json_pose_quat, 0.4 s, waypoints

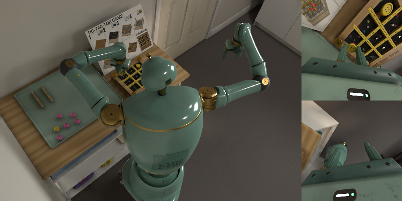R 405 -510 204, 0 0 -100, -17 -99 0, 75. L 497 134 96, 5 -3 -100, -48 -88 0, 26. Base. Camera -499 257 1386, 50 -17 -85, -23 -97 5
{"right": {"position": [0.405, -0.510, 0.204], "rotation": [0.000, 0.996, -0.085, 0.002], "gripper": 0.075}, "left": {"position": [0.497, 0.134, 0.096], "rotation": [0.006, 0.969, -0.247, 0.029], "gripper": 0.026}, "base": [0.000, 0.000, 0.000]}

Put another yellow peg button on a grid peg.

{"right": {"position": [0.405, -0.509, 0.204]}, "left": {"position": [0.501, 0.125, 0.081], "rotation": [0.011, 0.967, -0.252, 0.033], "gripper": 0.021}}
